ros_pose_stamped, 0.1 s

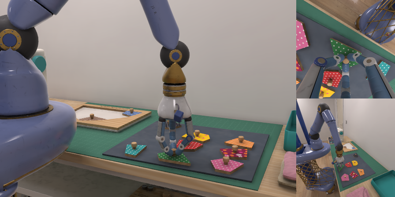R 289 -309 35, 0 0 -100, 2 100 0, 10, tips 0 -12 146, 11 6 146, -13 7 146. Base. Camera -479 -627 346, 87 45 -20, 46 -89 -1
pose: {position: {x: 0.2888, y: -0.3094, z: 0.0347}, orientation: {x: 0.008, y: 1.000, z: -0.002, w: 0.001}}
gripper: {position: 0.0103}
thumb: {thumb_x: 0.0000, thumb_y: -0.0119, thumb_z: 0.1461}
index: {index_x: 0.0114, index_y: 0.0061, index_z: 0.1465}
middle: {middle_x: -0.0127, middle_y: 0.0072, middle_z: 0.1461}
base: {forward: 0.0000, left: 0.0000, turn_left: 0.000}

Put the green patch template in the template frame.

pose: {position: {x: 0.2900, y: -0.3050, z: 0.0542}, orientation: {x: 0.015, y: 1.000, z: -0.003, w: 0.001}}
gripper: {position: 0.0000}
thumb: {thumb_x: 0.0000, thumb_y: -0.0021, thumb_z: 0.1412}
index: {index_x: -0.0027, index_y: -0.0018, index_z: 0.1384}
middle: {middle_x: 0.0009, middle_y: -0.0001, middle_z: 0.1389}
